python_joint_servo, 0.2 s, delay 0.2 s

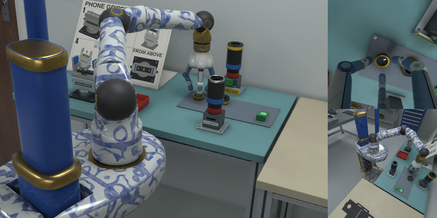R joints 124 -70 100 86 68 83 52, 569 125 894, -1 -1 -100, 20 -98 0, 49, tips 0 -33 147, 28 16 147, -28 16 146. Torso joints 506. Base. Camera -692 -869 1619, 65 61 -45, 69 -73 2
arm.servo_j([2.173, -1.219, 1.746, 1.494, 1.190, 1.443, 0.906])
arm.gripper.move(0.049)
arm.move_thumb(0.000, -0.033, 0.147)
arm.move_index(0.028, 0.016, 0.147)
arm.move_middle(-0.028, 0.016, 0.146)
torso.move(0.506)
base.move(0.000, 0.000, 0.000)

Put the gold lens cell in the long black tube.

arm.servo_j([2.181, -1.215, 1.811, 1.506, 1.173, 1.374, 0.906])
arm.gripper.move(0.043)
arm.move_thumb(0.000, -0.028, 0.147)
arm.move_index(0.024, 0.015, 0.147)
arm.move_middle(-0.025, 0.014, 0.146)
